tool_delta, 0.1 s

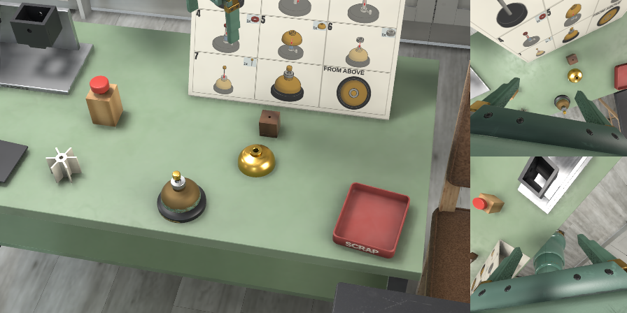R -363 860 1335, 0 100 0, -63 0 78, 110. L -92 860 1082, 0 100 0, 63 0 -78, 110. Base. Camera 1114, -4 75 66, 100 6 0

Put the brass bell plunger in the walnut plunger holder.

R500500500500500500500 L500500500500500500500 B508515455
